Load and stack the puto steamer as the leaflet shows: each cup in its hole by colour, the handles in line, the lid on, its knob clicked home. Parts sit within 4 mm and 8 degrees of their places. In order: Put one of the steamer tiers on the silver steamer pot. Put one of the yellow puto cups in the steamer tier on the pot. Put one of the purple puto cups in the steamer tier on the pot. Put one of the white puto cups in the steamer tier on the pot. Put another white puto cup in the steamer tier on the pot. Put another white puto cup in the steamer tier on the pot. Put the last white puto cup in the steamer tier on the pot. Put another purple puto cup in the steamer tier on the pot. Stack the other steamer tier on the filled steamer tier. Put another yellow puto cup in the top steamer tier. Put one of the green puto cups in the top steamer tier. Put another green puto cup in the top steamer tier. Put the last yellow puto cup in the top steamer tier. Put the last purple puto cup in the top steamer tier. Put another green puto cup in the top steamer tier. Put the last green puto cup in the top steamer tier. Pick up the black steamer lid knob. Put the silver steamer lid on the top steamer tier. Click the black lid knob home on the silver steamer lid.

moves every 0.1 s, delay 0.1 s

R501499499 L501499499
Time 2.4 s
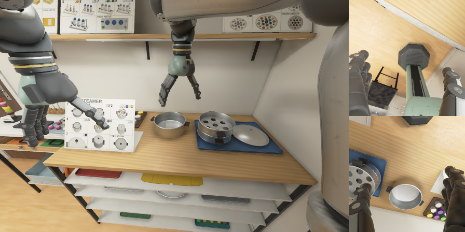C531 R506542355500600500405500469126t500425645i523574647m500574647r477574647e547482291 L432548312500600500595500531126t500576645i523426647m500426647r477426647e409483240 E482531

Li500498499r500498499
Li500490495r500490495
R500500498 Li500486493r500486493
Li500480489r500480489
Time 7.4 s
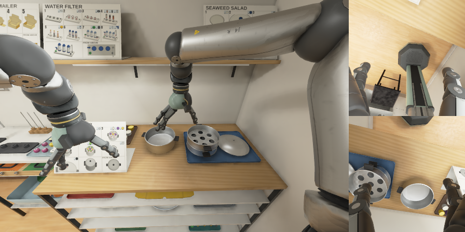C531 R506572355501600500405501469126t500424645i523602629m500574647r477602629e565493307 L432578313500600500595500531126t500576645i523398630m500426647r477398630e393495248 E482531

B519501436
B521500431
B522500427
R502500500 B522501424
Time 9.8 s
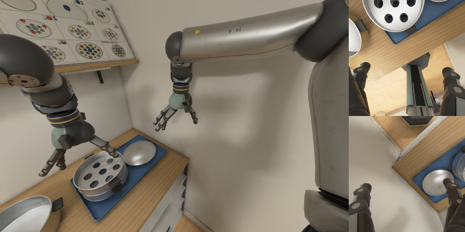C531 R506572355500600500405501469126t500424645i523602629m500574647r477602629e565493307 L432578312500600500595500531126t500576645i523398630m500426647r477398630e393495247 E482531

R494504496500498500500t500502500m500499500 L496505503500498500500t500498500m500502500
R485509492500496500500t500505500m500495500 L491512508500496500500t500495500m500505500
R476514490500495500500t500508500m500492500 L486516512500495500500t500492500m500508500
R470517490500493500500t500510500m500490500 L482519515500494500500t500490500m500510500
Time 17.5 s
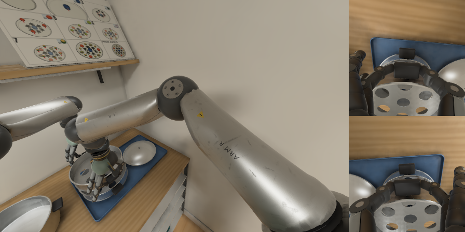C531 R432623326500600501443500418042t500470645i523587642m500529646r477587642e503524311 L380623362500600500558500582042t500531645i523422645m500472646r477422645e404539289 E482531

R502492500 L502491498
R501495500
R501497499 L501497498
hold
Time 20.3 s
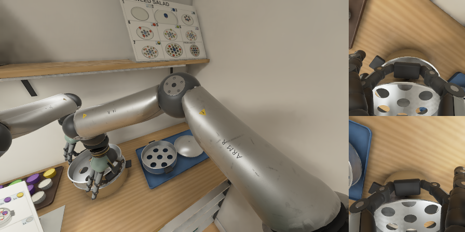C531 R433621327500600501446501416042t500470645i523587642m500529646r477587642e504523310 L379621361500600500554500584042t500531645i523422645m500472646r477422645e404538288 E482531

R506498507500493500500 L498499492500493500500
R506499508500492501500 L497499490500492500500
R506500510500490501500 L497499489500490500500
R506499513500488500500 L497499488500488501500
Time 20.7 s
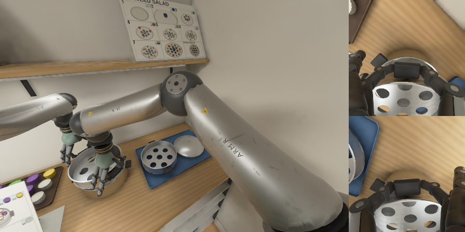C531 R434621331499600500456500410042t500470645i523587642m500529646r477587642e505522311 L377621358500600500544500590042t500531645i523422645m500472646r477422645e400537286 E482531

R506498515500487500500 L496499486500487500500
R505499517501485500500 L496499483500485500500
R505499519501484500500e498508503 L496500482500484500500
R504499519500483500500e497512504 L496500481500483500500
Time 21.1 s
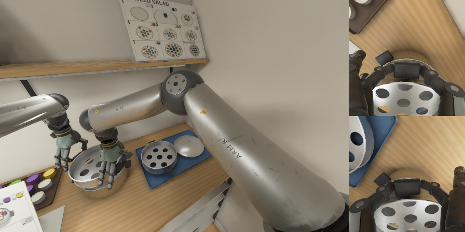C531 R436621340500600501480501402042t500470645i523587642m500529646r477587642e506523312 L374622352500600500520500598042t500531645i523422645m500472646r477422645e391536280 E482531

R503500520500483501500e495513503 L497500482500483500500
R502500521500482501500e493513501 L499500482500483500500
R502500521500483500500e490515500 L501500481500483500500
R501501518501485500500e488516499 L502500483500484500500
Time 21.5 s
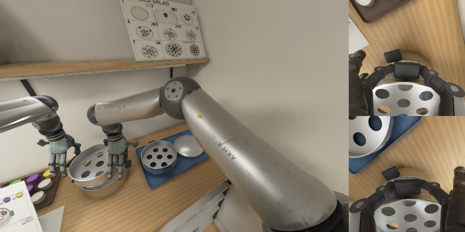C531 R436621348499600500504500400042t500470645i523587642m500529646r477587642e504527312 L373622345499600500497500600042t500531645i523422645m500472646r477422645e383535272 E482531

R500502517501486500500e488516498 L502500484500486500500e492497490
R500502514500488500500 L503501486500488500500e494497492
R499501512500490500500 L504501488500490500500
R499502510501491500500 L503502490499492500500
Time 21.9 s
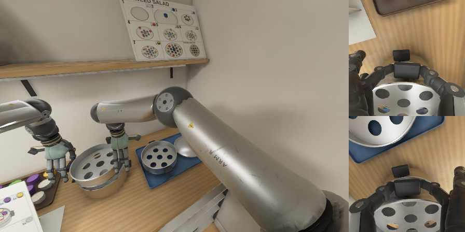C531 R435623355500600500523500403042t500470645i523587642m500529646r477587642e500532311 L374623340499600500477500597042t500531645i523422645m500472646r477422645e378534266 E482531

R499503508501493501500 L502501492500493500500
R500503506500495501500 L503503494500494500500
R501502505500496500500 L503503495500495500500
L503501496
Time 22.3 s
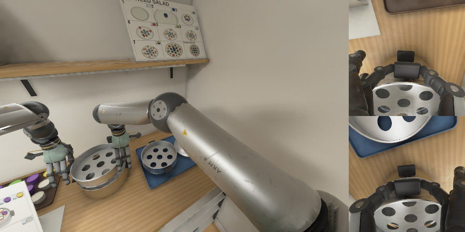C531 R434624358499600500532500405042t500470645i523587642m500529646r477587642e497535310 L375625337499600500468500595042t500531645i523422645m500472646r477422645e377535264 E482531

R502500500501499500500
hold
hold
hold
hold
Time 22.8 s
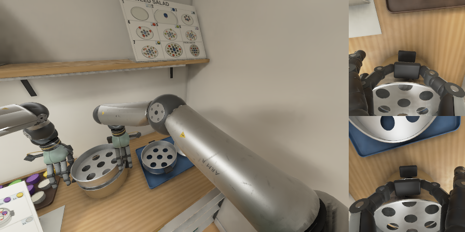C531 R434625359499600501533501406042t500470645i523587642m500529646r477587642e497535310 L375625337500600500467500595042t500531645i523422645m500472646r477422645e376535264 E482531

R503499498 L501499499
hold
L501498499
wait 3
R504500498 L502500499
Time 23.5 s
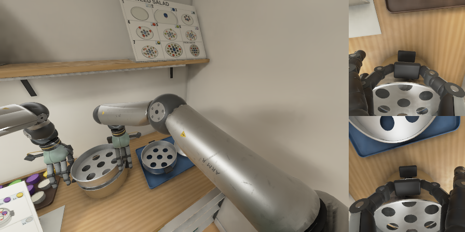C531 R434625358499600501533501406042t500470645i523587642m500529646r477587642e497535310 L375625337500600500468500595042t500531645i523422645m500472646r477422645e377535264 E482531

R505502498 L502502499
R504504499 L502503499
R503505499 L502503498
R503505498 L502504498
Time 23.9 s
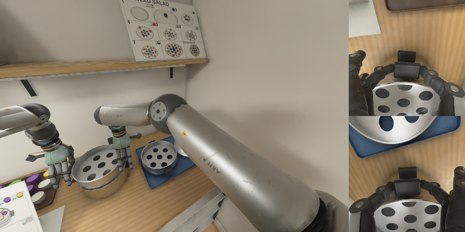C531 R435627358499600501533501406042t500470645i523587642m500529646r477587642e498536311 L375627337500600500468500595042t500531645i523422645m500472646r477422645e376536265 E482531

R503505498 L501504499
R503504499 L501503500
R503503499 L501503500
R503503498 L501503499
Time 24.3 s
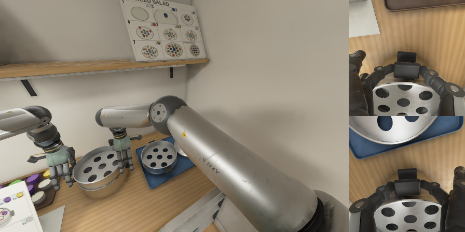C531 R435629358499600501533501406042t500470645i523587642m500529646r477587642e498537311 L375629337500600500468500595042t500531645i523422645m500472646r477422645e376537265 E482531

R503502498 L501502498
R503501498 L501501498
hold
hold
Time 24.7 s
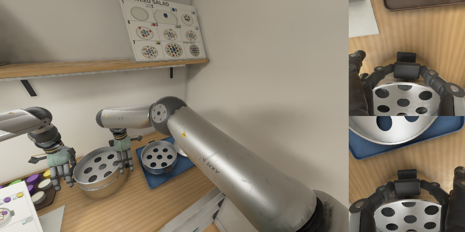C531 R435630358499600501533501406042t500470645i523587642m500529646r477587642e498537312 L375629338500600500468500595042t500531645i523422645m500472646r477422645e376538265 E482531

R502501498499500500500t500512497m500482496 L501502498t500489497m500518495
Rt500499500m500499500 Lt500501500m500501500
Rm500501500 Lm500499500
hold
Rt500500499 Lt500500499m500499500
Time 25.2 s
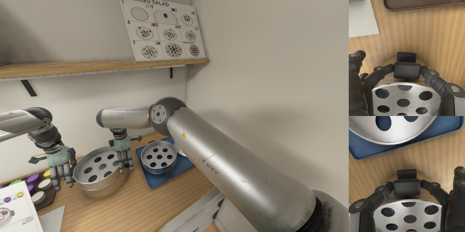C531 R435630358499600500533500405045t500468645i523587642m500531647r477587642e498538312 L375630338499600500468500595045t500533645i523422645m500470646r477422645e376538265 E482531

Rt500499500m500501500 L501499499t500501500
Rt500495500i500501499m500504500r500501499 Lt500503500m500497500
Rt500493500i500508494m500507500r500508494 Lt500503500m500497500
R502499499i500512491m500505500r500512491
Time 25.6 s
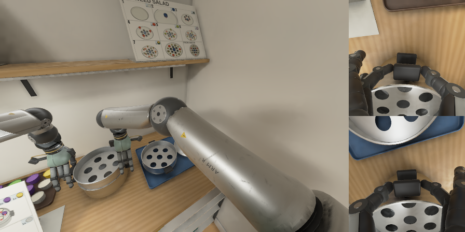C531 R435630358499600500533500406050t500466645i523587641m500533647r477587641e498538312 L375630337499600500468500595049t500534645i523422645m500468646r477422645e376538265 E482531

Rt500497500m500502500 Lt500501500i500489495r500489495
Ri500509493r500509493 Li500486492r500486492
Ri500506495r500506495 Li500484490r500484490
Li500487491r500487491
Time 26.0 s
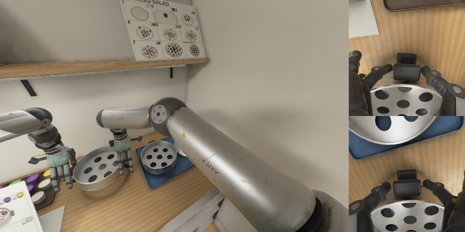C531 R435630358499600500533500406057t500462645i523599632m500537647r477599632e498538312 L375630337500600500468500595052t500536645i523412640m500466646r477412640e376538265 E482531

Ri500502498r500502498 Li500489492r500489492
hold
Li500496496r500496496
hold
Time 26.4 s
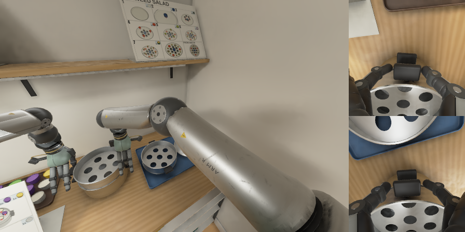C531 R435630358499600500533500406057t500462645i523602630m500537647r477602630e498538312 L375630337500600500468500595052t500536645i523399631m500466646r477399631e376538265 E482531

R503497499t500496500m500504500 L501495499t500503500i500498499m500496500r500498499
R503493499 L501488498
R503490499 L499482498500499500500
R503488498 L496479498500497500500e505489502
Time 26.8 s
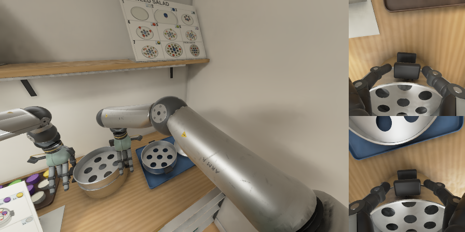C531 R435628358499600500533500406063t500459645i523602629m500540647r477602629e498536312 L375627337500600500468500595056t500538645i523397629m500464646r477397629e376536264 E482531

R504485499501500500500 L492481498499494500500e508487505
R505482500 L488487497498490499500e510492508
R508481500 L485492497497487498500e509500511
R510482500 L483494498497485498500
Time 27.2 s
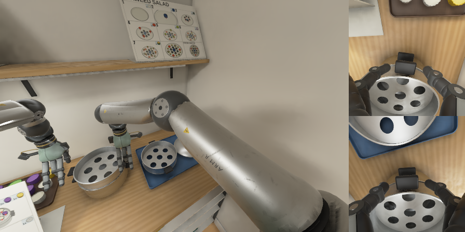C531 R436622359499600501533501406065t500458645i523602629m500540647r477602629e500531311 L370620337501600498457502590058t500538645i523397629m500463646r477397629e379532266 E482531

R511484500 L485495498497486499500
R511487498 L487497498497489499500e512502515
R510489499e504498502 L490496499498491499500e513500514
R508491500e501502502 L493496499499493500500
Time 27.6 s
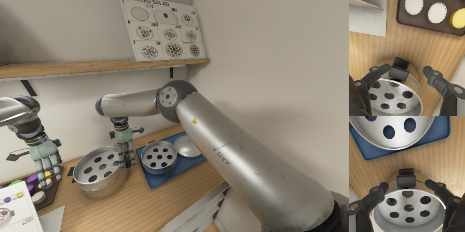C531 R440616359499600501533501406065t500458645i523602629m500540647r477602629e504526312 L363619336504600494441508580058t500538645i523397629m500463646r477397629e382533270 E482531

R506494499e499503500 L497498498499495500500
Re497503499 L499499498
R502499498
hold
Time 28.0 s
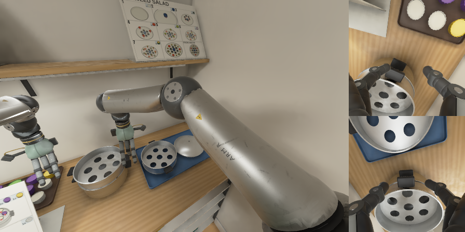C531 R442614359499600501533501406065t500458645i523602629m500540647r477602629e505526313 L361619336505600493436509576058t500538645i523397629m500463646r477397629e383533271 E482531

hold
hold
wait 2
L501499498 B499501499
B499502498
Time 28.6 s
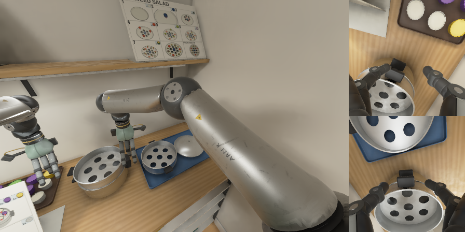C531 R442614359500600501533501406065t500458645i523602629m500540647r477602629e505526313 L361619336505600493436509576058t500538645i523397629m500463646r477397629e383533271 E482531

L500499497500499500500 B499502497
L500499497 B498502496
L500499497500499500500 B497503495
L501498496500499500500 B497504494
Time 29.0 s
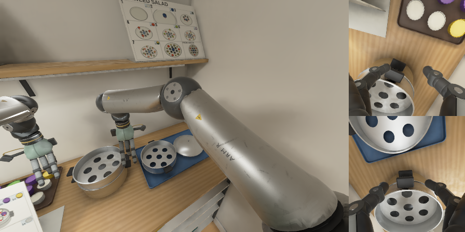C531 R442614359500600501533501406065t500458645i523602629m500540647r477602629e505526313 L360619335505600493435509576058t500538645i523397629m500463646r477397629e383533270 E482531

L500498495500499500500 B497504494
L499499495500498500500 B497505493
L498500496 B497506492
L498499496500498500500 B496506491
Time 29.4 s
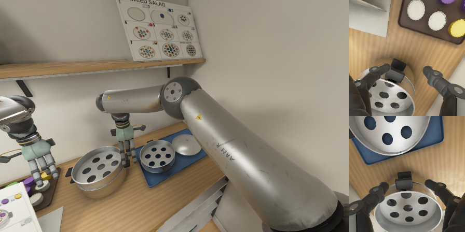C531 R442614359500600501533501406065t500458645i523602629m500540647r477602629e505526313 L359619334506600493433509574058t500538645i523397629m500463646r477397629e382533269 E482531

L498499495500498501500 B495506490
L499498494500498501500 B495507489
L499498493500498500500 B495508489
L497499494500497500500 B494508488
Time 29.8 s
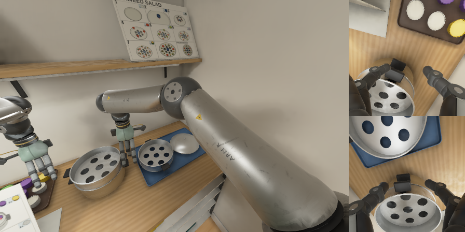C531 R442614359499600501533501406065t500458645i523602629m500540647r477602629e505526313 L358618333505600493431509572058t500538645i523397629m500463646r477397629e380533268 E482531

L496500494500497500500 B494509487
L497499493500497500500 B494509487
L498499493500497500500 B494509486
L497499493500497500500 B493510485
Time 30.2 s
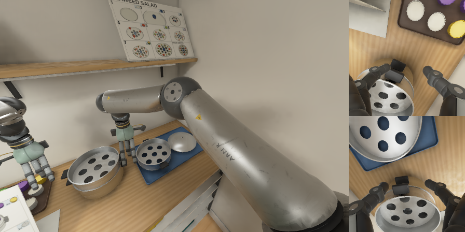C531 R442614359500600501533501406065t500458645i523602629m500540647r477602629e505526313 L356619330506600493428509569058t500538645i523397629m500463646r477397629e379533266 E482531

L497498492500497500500 B493511484
L496499491500497500500 B493511484
L496499492500497500500 B492511484
L496499492500497500500 B492512483
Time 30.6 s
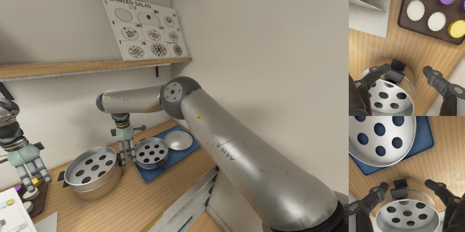C531 R442614359500600501533501406065t500458645i523602629m500540647r477602629e505526313 L353619327506600494425509565058t500538645i523397629m500463646r477397629e376533263 E482531

L497498491500496501500 B492512482
L497499491500496501500 B492512482
L497499491500496500500 B491513482
L496499491500496500500 B491513481
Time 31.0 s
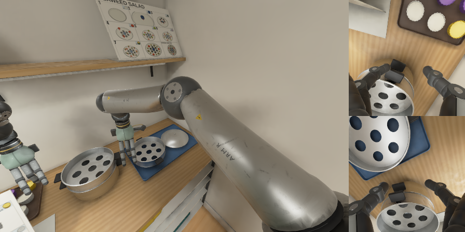C531 R442614359499600501533501406065t500458645i523602629m500540647r477602629e505526313 L351619324506600494421509561058t500538645i523397629m500463646r477397629e374533259 E482531

L496499490500496500500 B491513480
L496499490500496500500 B491513480
L497499490500496500500 B491514480
L497499490500496500500 B491514480
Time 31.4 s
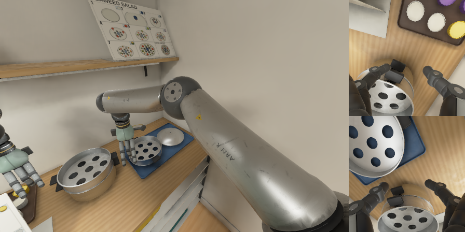C531 R442614359499600501533501406065t500458645i523602629m500540647r477602629e505526313 L349619320507600494418509556058t500538645i523397629m500463646r477397629e371533256 E482531

L496498489500496500500 B490514479
L496498489500496500500 B490514479
L497499489500496500500 B491514479
L497499489500496500500 B491514479
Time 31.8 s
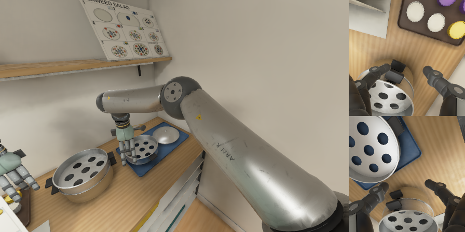C531 R442614359499600501533501406065t500458645i523602629m500540647r477602629e505526313 L346619316507600495414509551058t500538645i523397629m500463646r477397629e369533252 E482531

L497499489500496500500 B490515479
L497499489500496500500 B490515479
L497499488500495500500 B490515479
L497499489500495501500 B490514478
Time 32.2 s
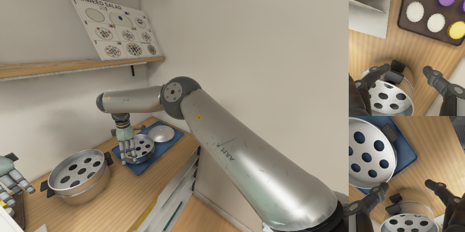C531 R442614359500600501533501406065t500458645i523602629m500540647r477602629e505526313 L344619312508600495411509545058t500538645i523397629m500463646r477397629e367534247 E482531

L498499489500496501500 B490514478
L499498489500496500500 B490515479
L498498489500496500500 B490515479
L497499488500496500500 B491514479
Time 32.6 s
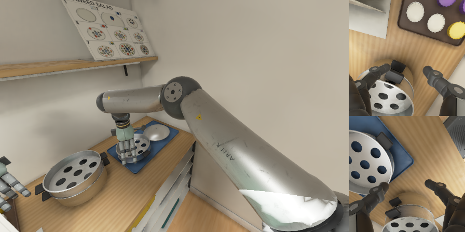C531 R442614359499600501533501406065t500458645i523602629m500540647r477602629e505526313 L343619308507600496408508539058t500538645i523397629m500463646r477397629e364534242 E482531

L498499489500495500500 B491514479
L499499490500495500500 B490514479
L499499489500496500500 B490514479
L499498488500496500500 B491514480
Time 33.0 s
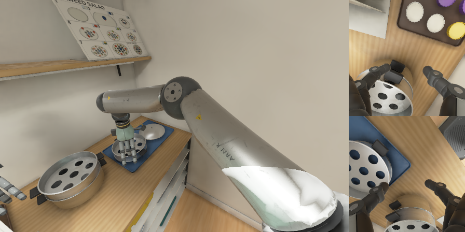C531 R442614359499600501533501406065t500458645i523602629m500540647r477602629e505526313 L341619303508600496406509533058t500538645i523397629m500463646r477397629e363535237 E482531

L499498489500496500500e499498494 B491513481
L499499490500496500500e499497494 B491513480
L500499490500497500500e499499494 B491513480
L500499490500496500500e499500494 B492513482
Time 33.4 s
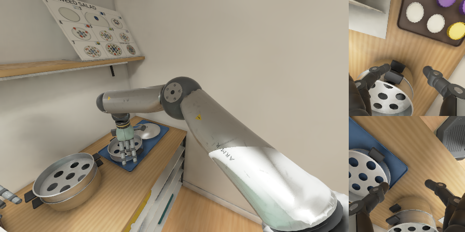C531 R442614359500600501533501406065t500458645i523602629m500540647r477602629e505526313 L340619299508600497404509527058t500538645i523397629m500463646r477397629e362535233 E482531

L499499489500496500500 B491513482
L499498490500497500500 B492512482
L500499490500497500500 B492511483
L501499491500496500500 B492511484
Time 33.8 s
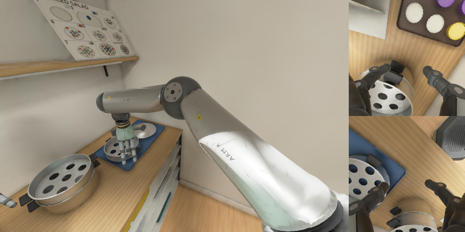C531 R442614359500600501533501406065t500458645i523602629m500540647r477602629e505526313 L340619295508600498403509522058t500538645i523397629m500463646r477397629e361535229 E482531

L501499491500496500500e500498495 B492511483
L500498491500497500500 B493511484
L501498492500498500500 B494510485
L501499492500497500500 B494510486
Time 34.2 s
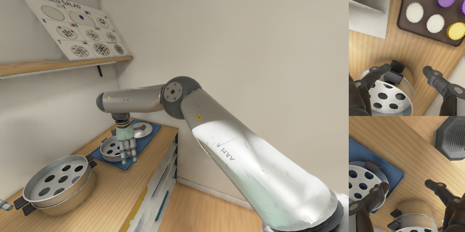C531 R442613359499600501533501406065t500458645i523602629m500540647r477602629e505526314 L339618291509600498402509517058t500538645i523397629m500463646r477397629e361535225 E482531

L501499493500497501500 B494509487
L501499492500497501500e500498497 B494509487
L501498492500498500500e500497498 B494508487
L501498493500498500500e500498499 B494508489
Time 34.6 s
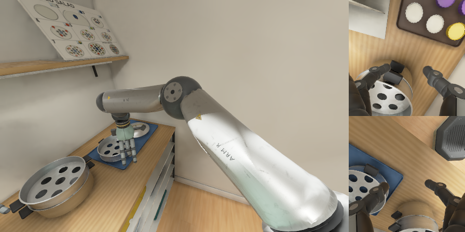C531 R442614359500600501533501406065t500458645i523602629m500540647r477602629e505526314 L339618288508600498401509513058t500538645i523397629m500463646r477397629e360535222 E482531

L501499493500498500500 B495507490
L501499494500498500500 B495507490
L501499495500498500500 B496506490
L502499495500498500500 B496506491
